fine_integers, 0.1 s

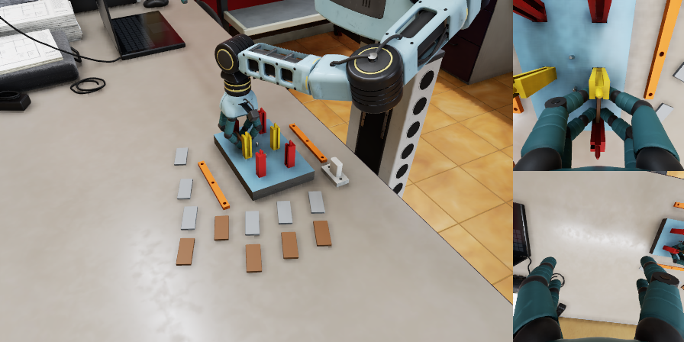R 382 -360 313, 0 0 -100, 0 100 0, 112, tips 19 -66 131, 19 66 131, -19 66 131, -19 -66 131. L 430 -16 60, 0 0 -100, 99 -17 0, 3, tips 19 11 131, 19 -9 131, -19 -10 131, -19 9 131. Camera 869 690 680, -42 -62 -66, -82 58 -2
38191,-36037,31287,-14,-31409,-9,11170,1857,-6588,13114,1857,6571,13121,-1857,6571,13121,-1857,-6575,13119,43048,-1557,5970,-24003,-20221,6,342,1872,1062,13053,1857,-900,13101,-1857,-993,13103,-1857,921,13108

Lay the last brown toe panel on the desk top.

38214,-36039,31280,-13,-31416,7,11170,1857,-6583,13117,1857,6567,13123,-1857,6567,13123,-1857,-6567,13123,43107,-1511,6608,-23999,-20219,3,0,1872,62,12653,1857,700,12301,-1857,507,12303,-1857,-679,12308
